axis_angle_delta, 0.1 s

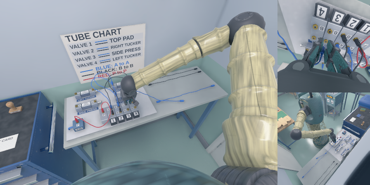R 657 -123 118, 37 1 -93, -3 100 -1, 14. Base. Head -18 47. Camera 126 -25 765, 65 -21 -73, -31 -95 0

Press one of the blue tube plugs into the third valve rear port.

position: 0.0 0.0 0.0; gripper: 0.0
base: 0.0 0.0 0.0
